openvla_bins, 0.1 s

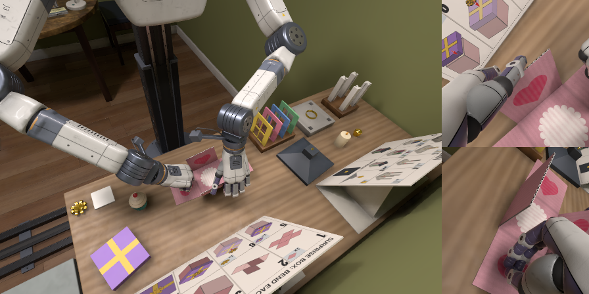R -133 125 735, -7 59 80, 92 -27 28, 0, tips 16 44 122, 23 54 123, 6 54 123, -10 40 62, -21 40 56. L 12 91 701, -15 30 94, -20 -94 27, 0, tips 65 -95 80, 23 -80 105, 4 -84 111, -14 -78 106, -32 -68 91. Camera 687, 8 -60 -80

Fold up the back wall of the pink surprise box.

128 128 128 128 128 128 28 128 128 128 128 129 128 128 128 128 128 128 128 128 128 128 127 126 129 128 128 128 0 127 128 128 128 128 128 128 128 128 128 128 128 128 128 128
